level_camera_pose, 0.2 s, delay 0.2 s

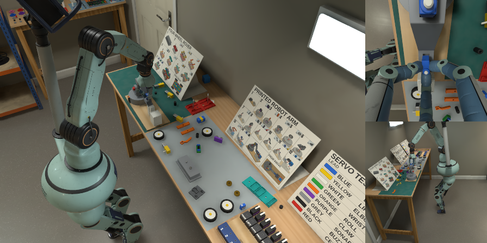R -199 1019 1246, -2 100 7, 100 3 -2, 9, tips 0 -13 146, 12 6 146, -9 6 145. Base. Camera 2008, -1 70 71, 100 1 0
R450755562498600507600503498009t500500500i500500500m500500500 B500500500

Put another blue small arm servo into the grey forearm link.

R451757562496600507600504494000t501510495i490489493m504497498
